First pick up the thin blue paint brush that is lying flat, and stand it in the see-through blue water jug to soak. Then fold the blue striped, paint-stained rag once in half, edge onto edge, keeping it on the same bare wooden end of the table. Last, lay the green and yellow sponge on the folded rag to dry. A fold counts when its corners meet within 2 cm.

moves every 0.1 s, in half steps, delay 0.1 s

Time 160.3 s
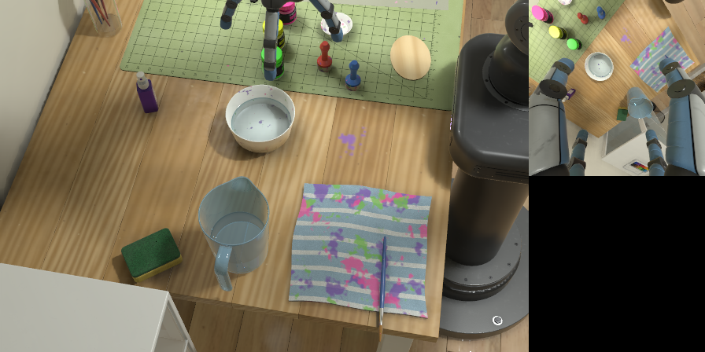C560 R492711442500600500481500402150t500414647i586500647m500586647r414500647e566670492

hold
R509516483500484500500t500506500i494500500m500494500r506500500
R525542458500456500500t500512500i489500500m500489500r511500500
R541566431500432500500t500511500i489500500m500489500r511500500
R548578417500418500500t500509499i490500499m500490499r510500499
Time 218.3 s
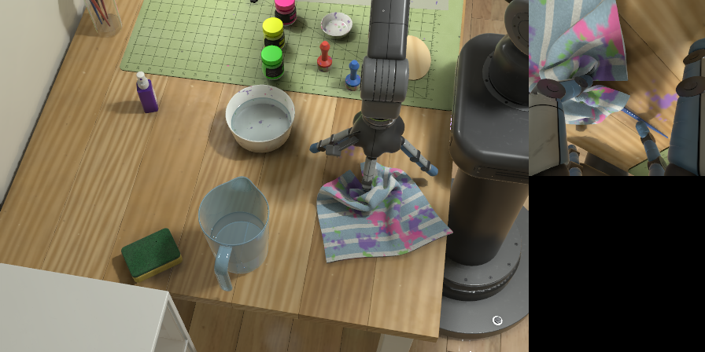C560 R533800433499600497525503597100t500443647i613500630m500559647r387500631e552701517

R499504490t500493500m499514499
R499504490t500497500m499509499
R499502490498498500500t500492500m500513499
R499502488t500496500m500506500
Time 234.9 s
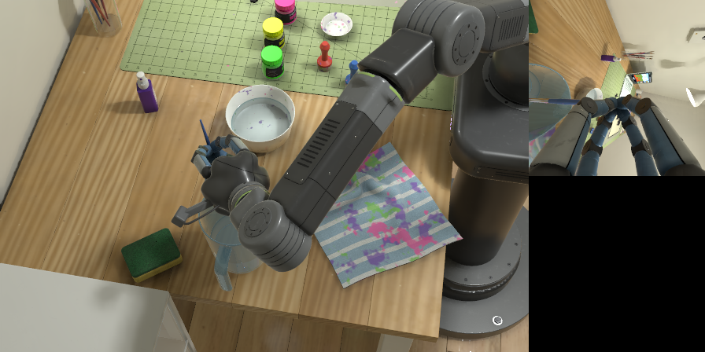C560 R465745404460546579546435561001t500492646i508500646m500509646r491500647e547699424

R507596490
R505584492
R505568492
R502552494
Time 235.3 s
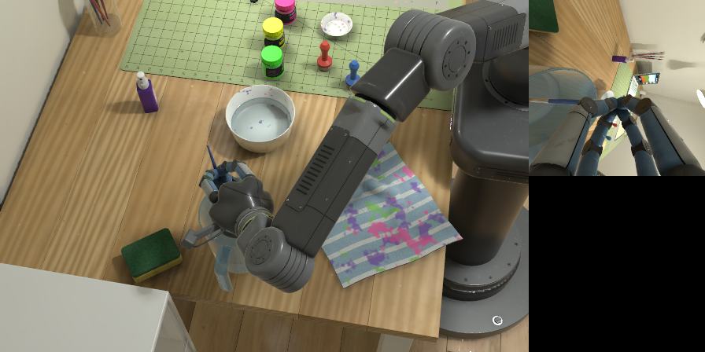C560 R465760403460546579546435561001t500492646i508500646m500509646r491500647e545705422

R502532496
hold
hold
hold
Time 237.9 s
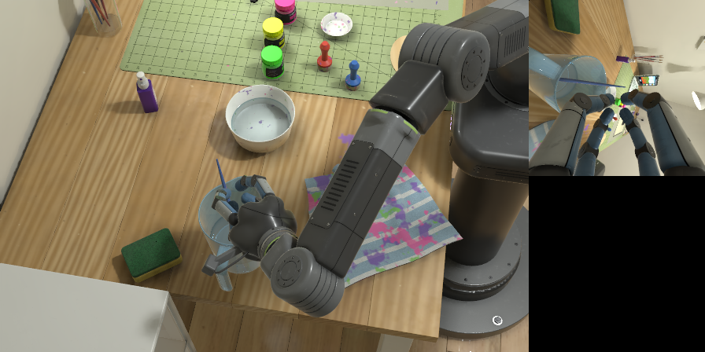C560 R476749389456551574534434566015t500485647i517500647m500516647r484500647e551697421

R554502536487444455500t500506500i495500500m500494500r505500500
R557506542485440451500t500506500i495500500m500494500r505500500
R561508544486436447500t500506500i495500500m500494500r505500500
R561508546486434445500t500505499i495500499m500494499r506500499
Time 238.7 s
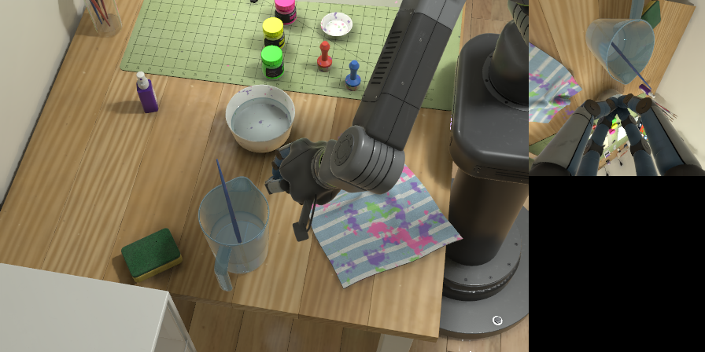C560 R494753401457585531450449570000t500493648i510500648m500509648r490501649e566666457

R541566571486436449500t500517490i478500486m500476485r523499485
R537580575485438451500t500524484i469500477m500467476r533500476
R531590578487442453500t500524483i468500475m500466474r534500474
R526594580487446455500
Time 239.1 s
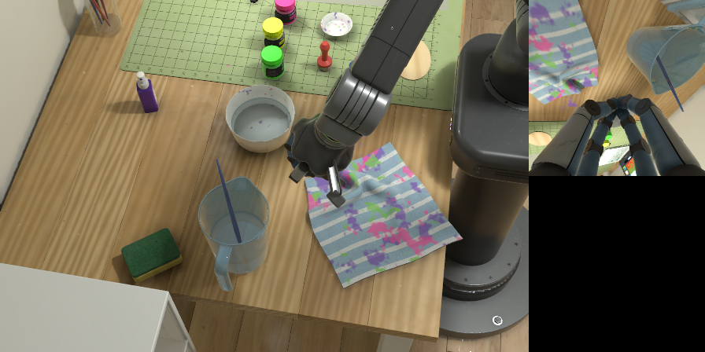C560 R501764412475596512417472549000t500495647i509500647m500507647r492501647e569664469

R525594576487450457500
R521590570489454461500t500523484
R517568549492466473500
R510544529
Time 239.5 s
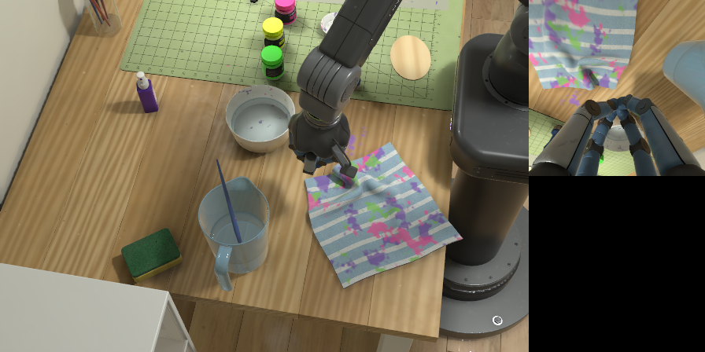C560 R505779424496600501403496525000t500495647i508501647m500507647r492501647e561670481

R503520510
hold
hold
hold
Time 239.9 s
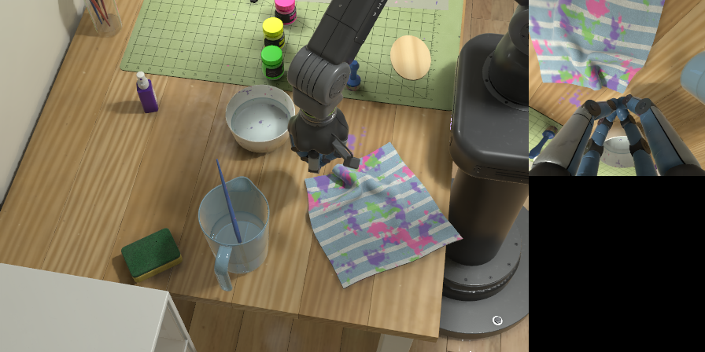C560 R506783426500600500402500519000t500495647i508501647m500507647r492501647e559671482

R500532500
R500562500
R500588500
R500588500e455536489
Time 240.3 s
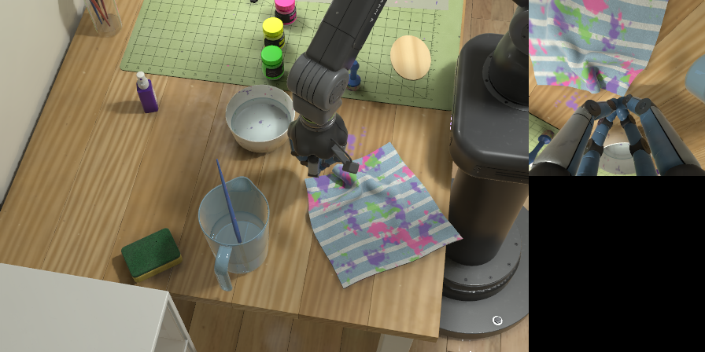C560 R506790426500600500402500519000t500495647i508501647m500507647r492501647e555674482

R502574500e463530487
R500556500e473522488
R486534493e475522490
R471518488e475522490
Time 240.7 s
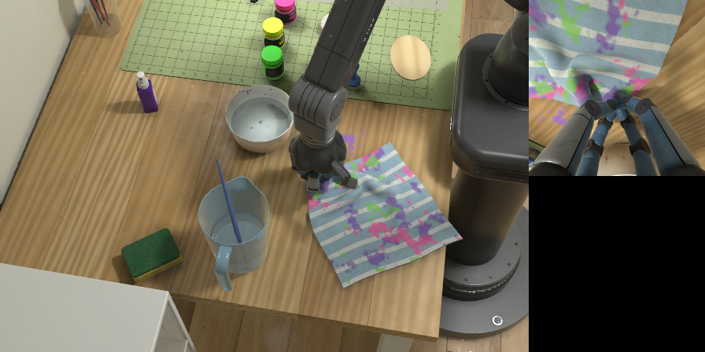C560 R506800426500600500402500519000t500495647i508501647m500507647r492501647e550679480

R457506481e473526490
R451504479t500524484e471528488
R447504480e471530488
R447504484
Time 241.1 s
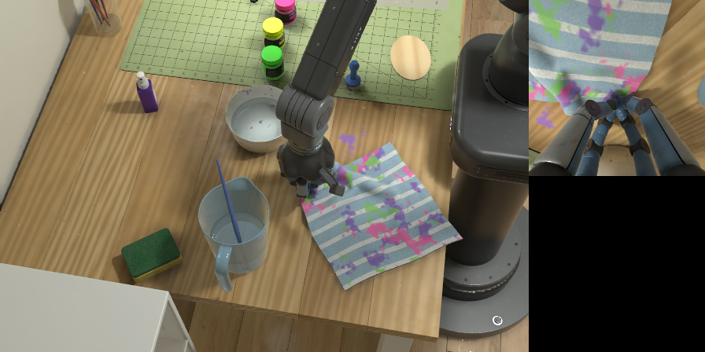C560 R499801423500600500402500519000t500495647i508501647m500506647r492500647e546683479

R444504492
R446502498
R450498504
R455488509500500500500
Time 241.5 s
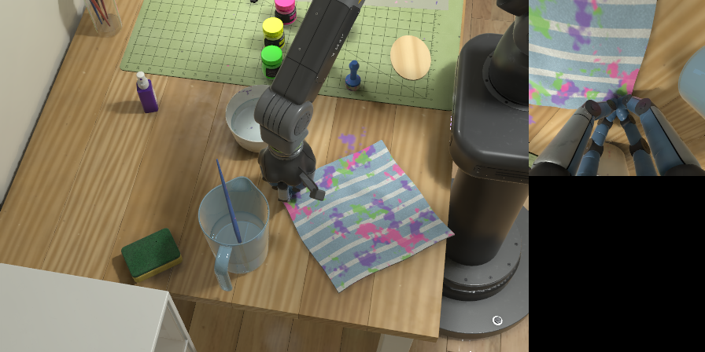C560 R490801422500600500402500519000t500495647i508501647m500506647r492501647e542687478

R473468508
R494442506
R520422503i469499476
R538410503
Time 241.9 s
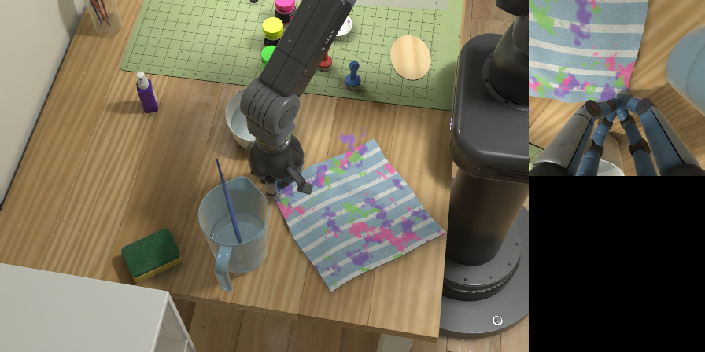C560 R488794423500600500402500519000t500495647i508501647m500507647r492501647e544685479

R552406504e566434509
R552410502t500523483e568436505
R540434501
hold
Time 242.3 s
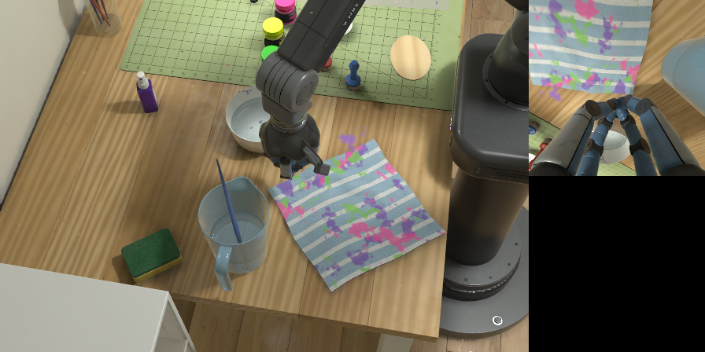C560 R496779423499600500402499519000t500495647i508501647m500507647r492501647e554675481

R508488501t500523484
hold
hold
R496532494
R495564490
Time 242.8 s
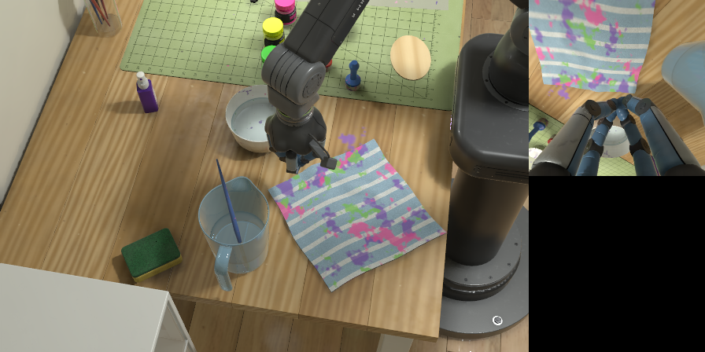C560 R497778423500600500402500519000t500495647i508501647m500507647r492501647e555674481

R493592483
R491598483
R493590485
R493576489
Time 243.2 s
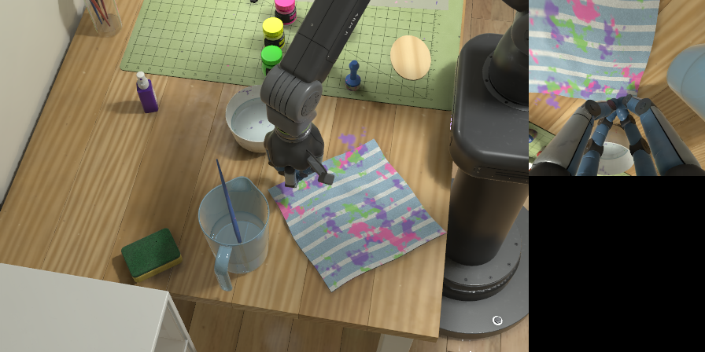C560 R496791421500600500402500519000t500495647i508501647m500507647r492501647e546682479

R492556493
R490540499
R482522505
R473510508
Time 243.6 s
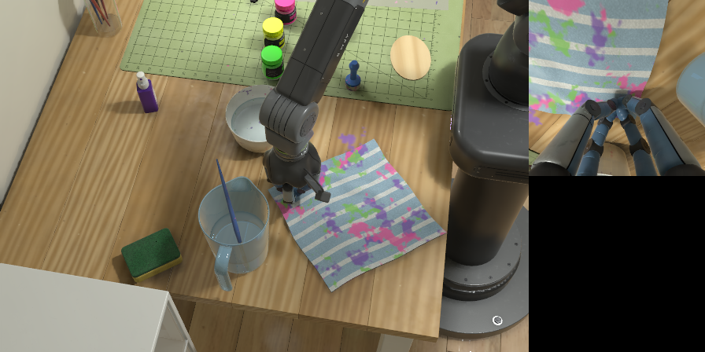C560 R494801420500600500402500519000t500495647i508501647m500506647r492501647e542686477

R467496510
R471486510
R483464507e510486501
R504444498
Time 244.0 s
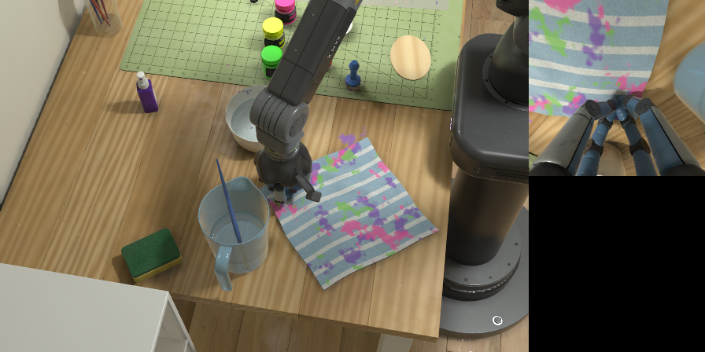C560 R490800421500600500402500519000t500495647i508501647m500507647r492501647e542687478

R543432485500502500500
R580434472500504500500
R611440464500506500500
R623444461500506500500
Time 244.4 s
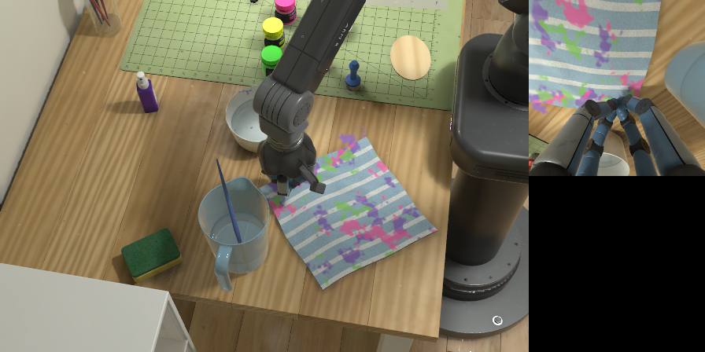C560 R497790419500600500402500520000t500495647i508501647m500507647r492501647e550678478

R627446459500506500500e582430480
R629448459500506498500e579440486
R629448459500506498500e568454501
R621452460500506498500e549472517
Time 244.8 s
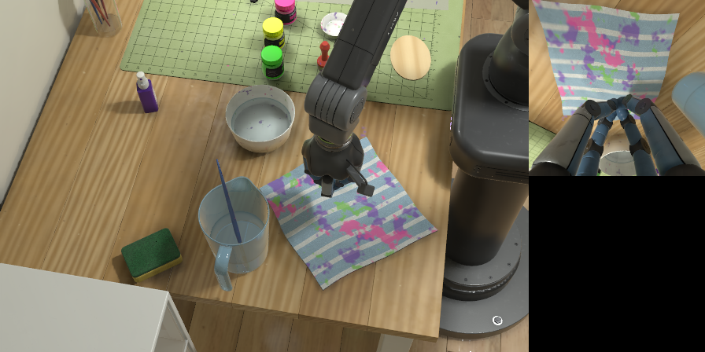C560 R517781412499600500403499524000t500495647i508501647m500507647r492501647e563668476

R588464472e529486520
hold
hold
hold
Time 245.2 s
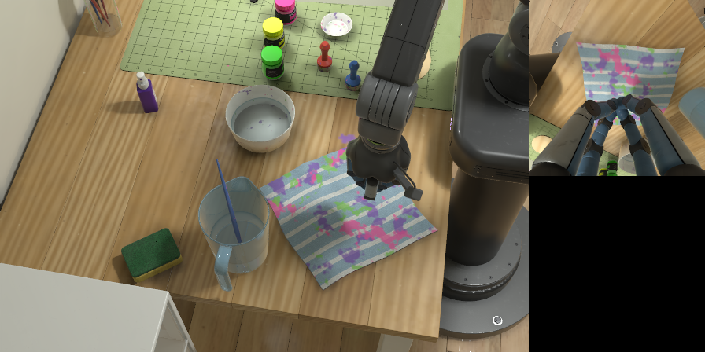C560 R531775408500600500403500526000t500495647i508501647m500507647r492501647e567666478

hold
hold
Rt500516490i480499487m500475483r528499481
R500500500t500497501i505499502m500495497r497499501
Rt500461508i557499507m500537507r444499507
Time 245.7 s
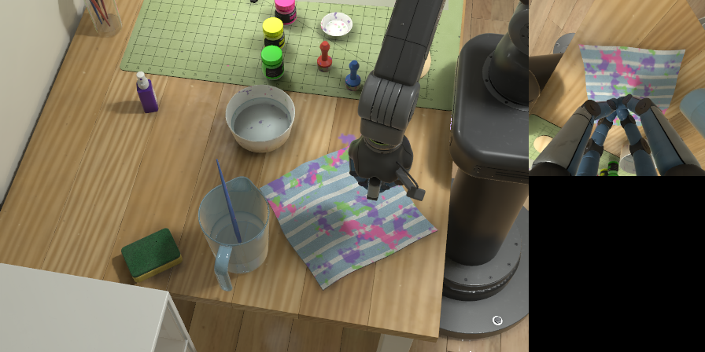C560 R531775408500600500403500526000t500494647i510500647m500507647r491500648e566666478

Rt500429502i590500493m500563504r412500494
Rt500436499i588500483m500569500r405500478
Ri558500475m500546495r439500474
Rt500481494i527500482m500528493r473500483
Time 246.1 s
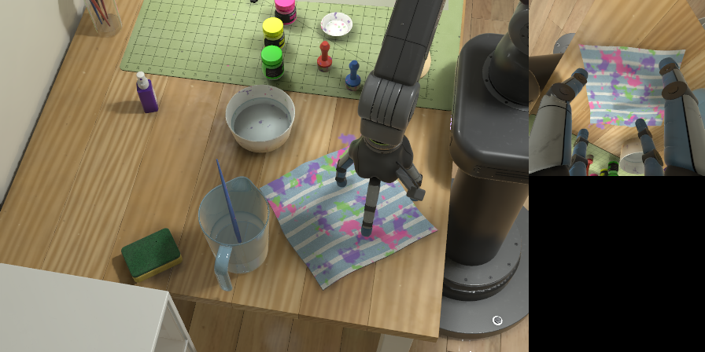C560 R531775408500600500403500526132t500424650i603500639m500572651r396500638e566666478

Rt500491497r490500492
Ri507500494
R506500498t500503500m500500499
R537502491502500504500t500515499m500493499r499500499e506498502
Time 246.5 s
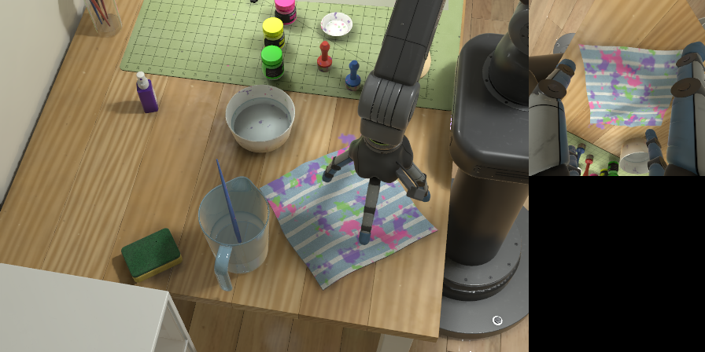C560 R531775408500600500403500526150t500417647i610500633m500585647r386500630e566666478

R572502481501502508500t500513499m500489499e525486494
R600504473503502512500t500509499m500489500e531482488
R610504470503502512500t500504500m500489500e535480480
R610506472503502512500t500504500m500488500
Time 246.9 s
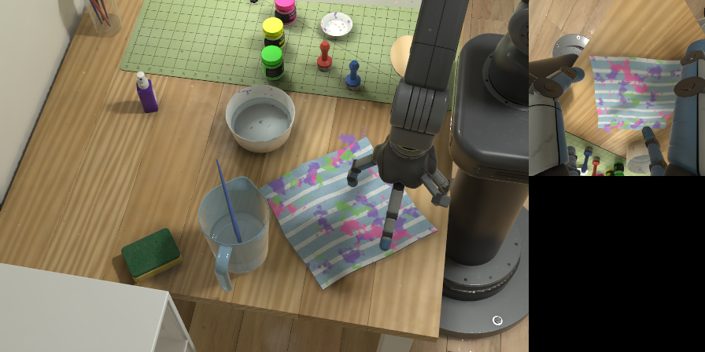C560 R544776404495600501404495526125t500431647i612500632m500571647r386500629e571664477

R600508475503502510500t500504500m500489500e530484474
R571510483t500505500m500489500e511492481
R539510491t500507500m500488500e491504491
Rt500508500m500488500e486506499
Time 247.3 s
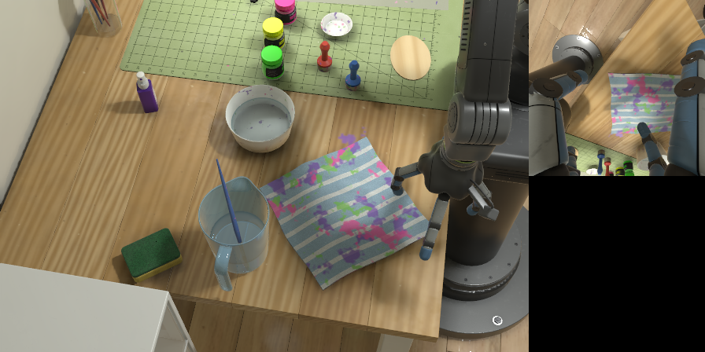C560 R557777401490599503404489527104t500437647i612500632m500557647r386500629e574662473

Rt500508500m500488500
R500502500t500507500m500488497
Rt500507500m500488493
Rt500507500m500488490
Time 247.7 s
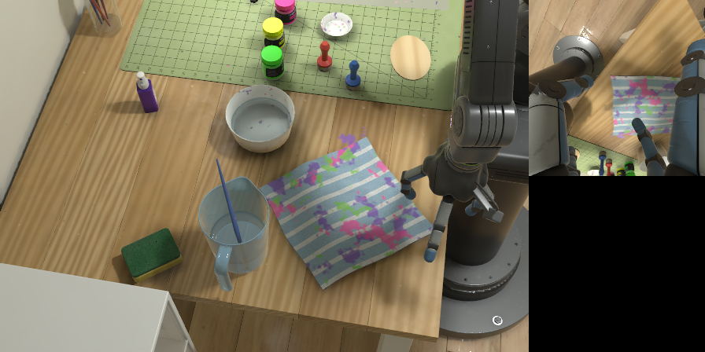C560 R557778401490599503404490527079t500447647i612500631m500542644r386500629e573662473

Rt500511498m500488489
Rt500512494m500489492
Rt500512491m500491496
Rt500511489m500498499
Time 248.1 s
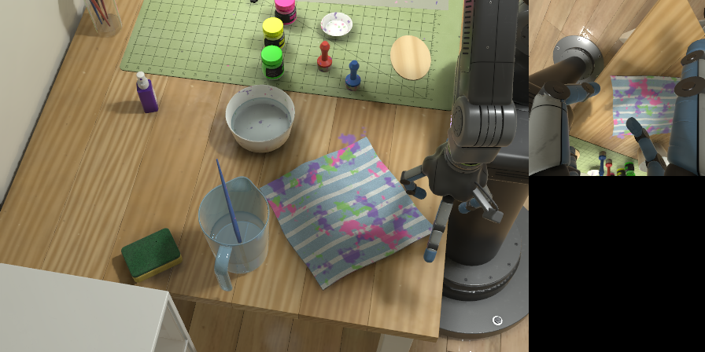C560 R557778401490599503404490527051t500461641i612500631m500528633r386500629e573662473

Rt500512491m500497499
Rt500509495m500498500
Rt500507498
Rt500497503m500494497r501500501
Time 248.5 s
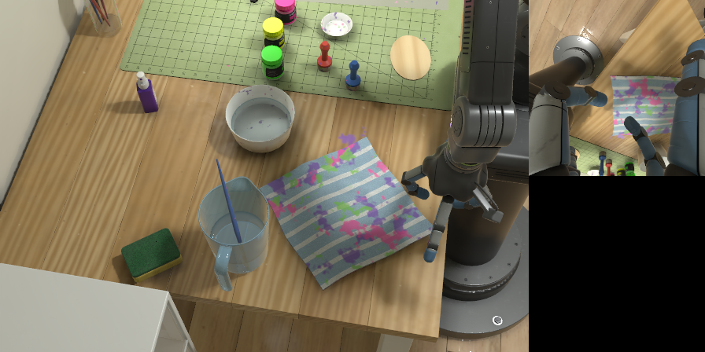C560 R557778401490599503404490527036t500473633i612500631m500526633r386500629e573662473

Rt500493502m500499500r499500500
Rt500499499
R500504500t500507497m500500501
R500514500t500506498i503500497m500502500
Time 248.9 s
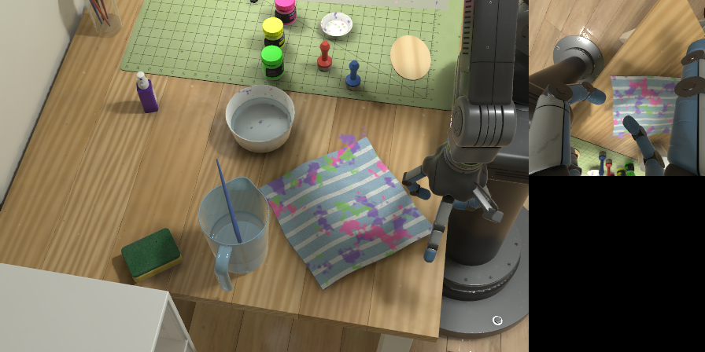C560 R557778401490599503404490527036t500472633i612500631m500524632r386500630e573662473

R500514500m500501500
hold
R500504500
hold
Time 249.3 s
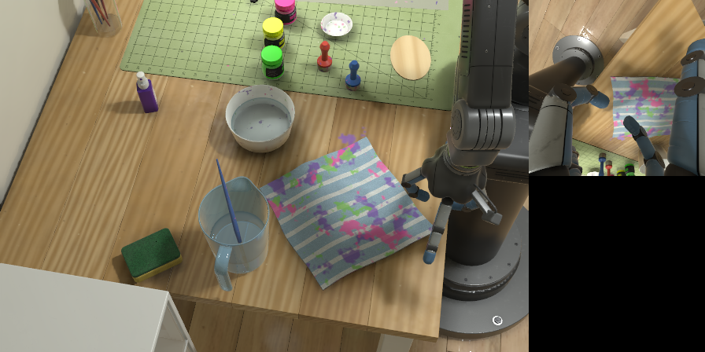C560 R557780401490599503404490527034t500475632i612500631m500525632r386500630e572663472

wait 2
R500508496500474500500
R499520492500454502500
R500542494500450502500
R500560496500464502500
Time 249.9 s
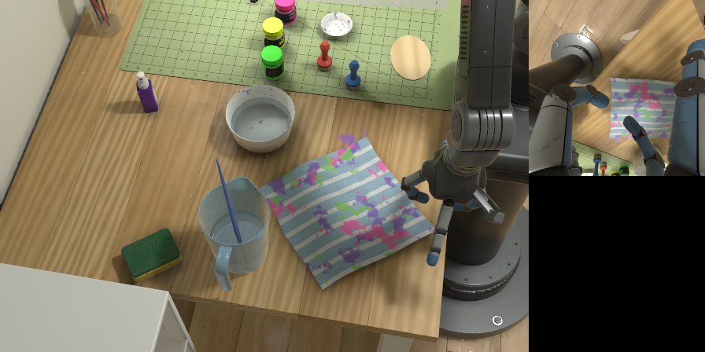C560 R557781400490599502401490513034t500475632i612500631m500525632r386500630e568664472

R502574500
R504580502
R504576502
R504568502
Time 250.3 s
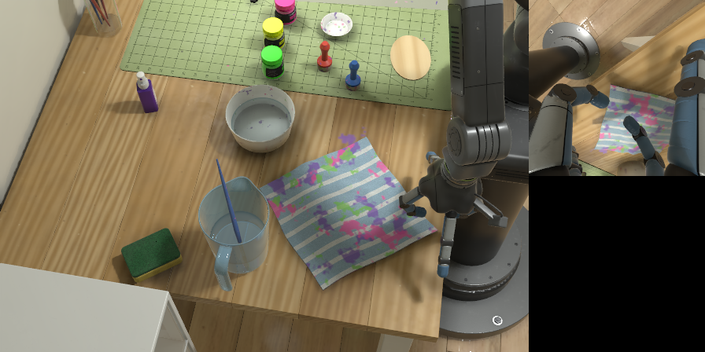C560 R557793400489599500401489502034t500475632i612500631m500525632r386500630e562668465

R502556502
R502544502
R500536500
R500530500t500502500i502500498m500498500r499500499
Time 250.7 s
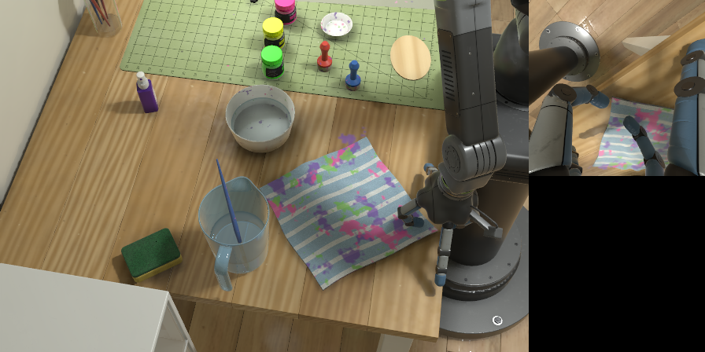C560 R558802400489599500401489502034t500475632i612500631m500525632r386500630e557671460

R500520500t500504500m500496500
R500510500t500504500m500495500
R500504500t500504500m500495500
Rt500503500m500495500
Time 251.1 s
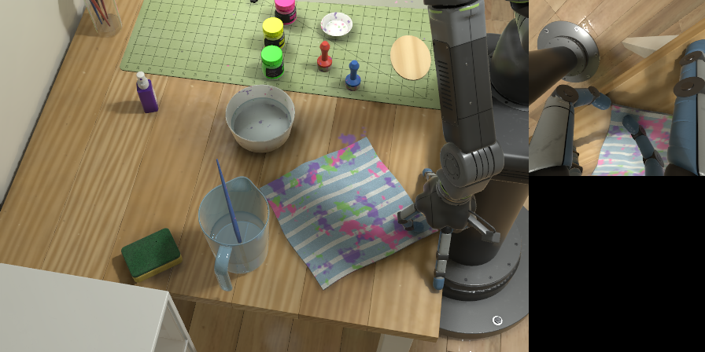C560 R558805400489599500401489502026t500479632i611500632m500521632r387500631e556673459

Rt500503500m500495500
Rt500503501m500495500
Rt500503501m500495500
Rt500504501m500495501
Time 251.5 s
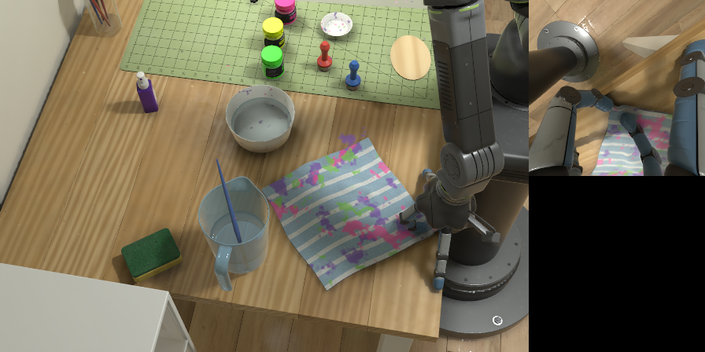C560 R557805400489599500401489502017t500483632i611500632m500516632r387500631e556673459

Rt500504500m500495500
Rt500504500m500495500
Rt500505500m500495500
Rt500505500m500496500
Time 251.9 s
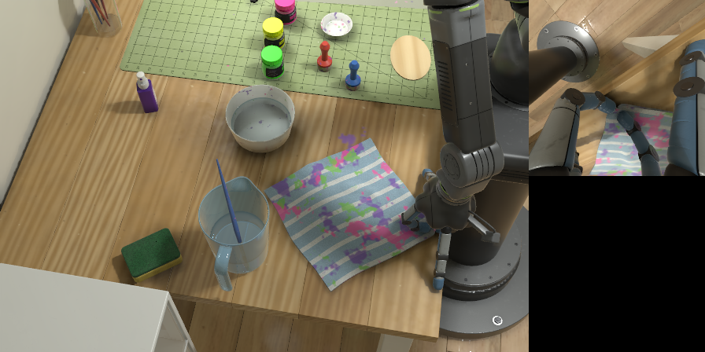C560 R557805400489599500401489502007t500488632i611500632m500510632r387500631e556673458

Rt500505500m500496500
Rt500505500m500500501
R492494505500494496500t500501499m500499500
R477482512501484490500t500503497i502500498m500495497r499500499e495500542
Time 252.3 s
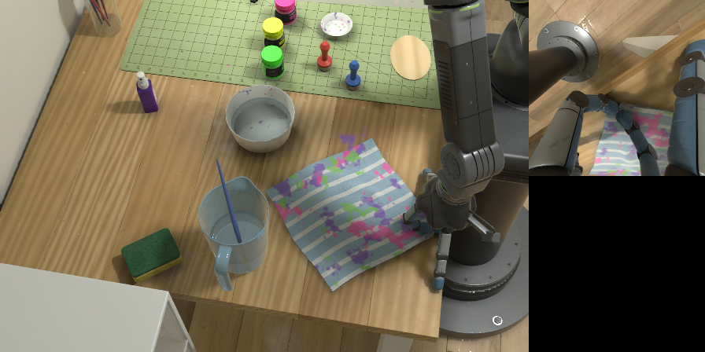C560 R557805400489599500401489502002t500491634i611500632m500510633r387500631e556673459

R462470521501472486500t500505496i499500501m500491495r503500502
R454462525501466484500t500506496i495500504m500491495r506500505
R452464531501458486500i494500505m500492495r507500506
R451470537503452490500i494500505r505500504
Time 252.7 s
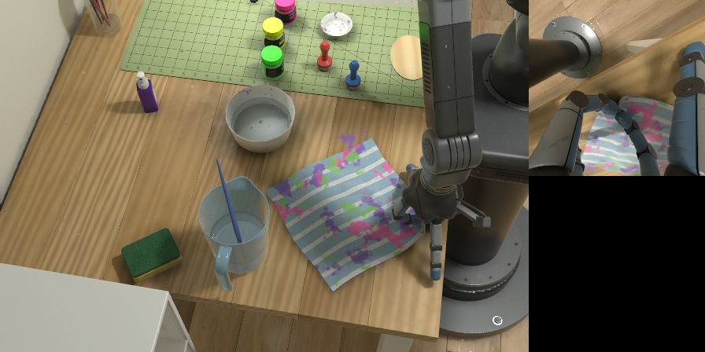C560 R551800404497600500401497485001t500491633i607500636m500508633r394500636e554674470

R453478543502446494500i495500504r504500503
R454486549500442496500i496500503r504500502
R458490553500440498500r503500502
R460494555500442500500
